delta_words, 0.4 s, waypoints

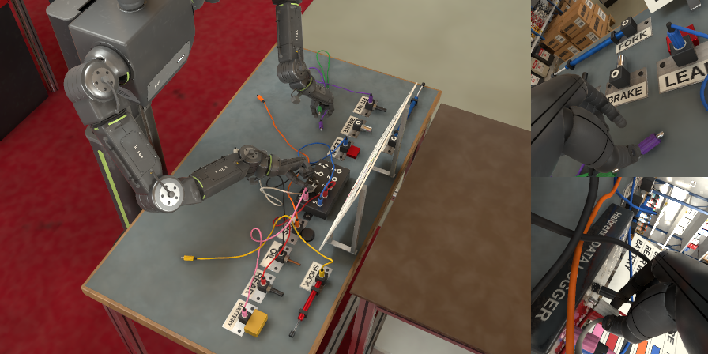R 95 1317 1026, 71 41 -57, 62 0 78, 2, tips 12 29 104, 13 50 105, 5 37 56, -8 35 50, -18 34 45. L 141 1329 1316, 0 100 0, -100 0 -1, 13, tips 13 -22 105, 13 -57 105, 5 -37 62, -9 -34 55, -17 -33 50. Base. Camera 1381, -2 78 63, 100 3 0

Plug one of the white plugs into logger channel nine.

R down 3 close 2t501506498i501495498m500500500r500500500l500499501 L right 0 tipaway 0 open 1t500500500i499500500m500500499r500500500l500500500 B500500500
